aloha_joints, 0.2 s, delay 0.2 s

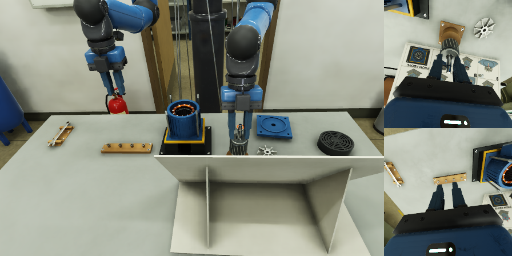R joints 10 5 106 0 -111 -10, 450 -281 201, 0 0 -100, 0 100 0, 23. L joints -17 18 75 -4 -79 18, 582 75 133, 26 0 -97, 0 100 0, 28. Torso joints 840. Camera 1042 -4 525, -78 -7 -63, -5 100 -6
[-0.304, 0.314, 1.306, -0.075, -1.371, 0.313, 0.30, 0.176, 0.079, 1.858, 0.000, -1.934, -0.179, 0.24, 0.840]

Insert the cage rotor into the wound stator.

[-0.306, 0.317, 1.296, -0.083, -1.368, 0.315, 0.27, 0.176, 0.079, 1.858, 0.000, -1.934, -0.179, 0.24, 0.840]
